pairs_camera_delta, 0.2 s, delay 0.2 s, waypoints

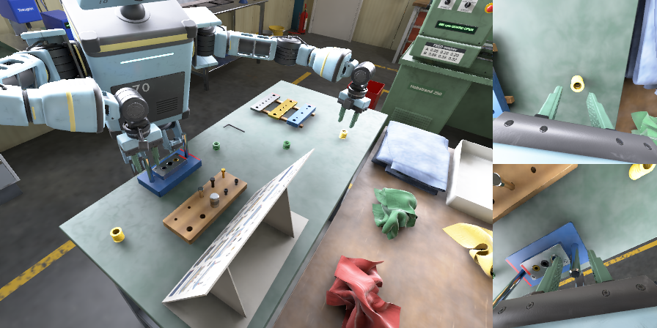R -307 2 815, -5 75 67, -77 40 -50, 46. L 420 -178 1099, -4 74 67, 64 54 -56, 46. Base. Camera 660, 4 -74 -67

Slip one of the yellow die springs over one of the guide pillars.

R: position x=+2 y=-33 z=-32 rotation rx=+0.1 ry=+0.1 rz=+0.0 | L: position x=+0 y=+0 z=+0 | base forward=+0 left=+0 turn_left=+0.0
